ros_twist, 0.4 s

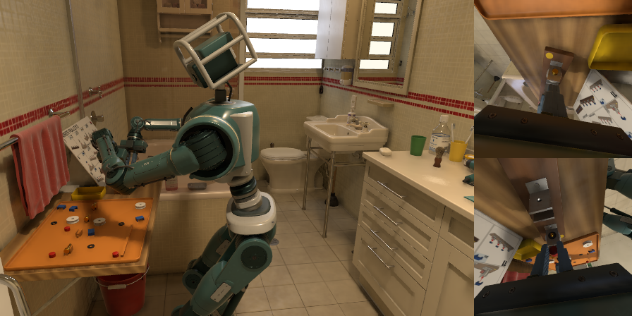R 468 -304 99, 5 57 -82, -100 8 0, 17. L 474 -220 113, -5 -57 -82, 100 -9 0, 0. Base. Camera -60 1086 590, 3 -95 -30, -100 -3 2

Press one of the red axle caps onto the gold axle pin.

right_twist: {linear: {x: 0.001, y: 0.000, z: 0.000}, angular: {x: 0.00, y: -0.01, z: 0.00}}
right_gripper: {position: 0.008}
left_twist: {linear: {x: 0.000, y: -0.001, z: -0.028}, angular: {x: 0.00, y: 0.00, z: 0.00}}
left_gripper: {position: 0.000}
cmd_vel: {linear: {x: 0.000, y: 0.000}, angular: {z: 0.000}}
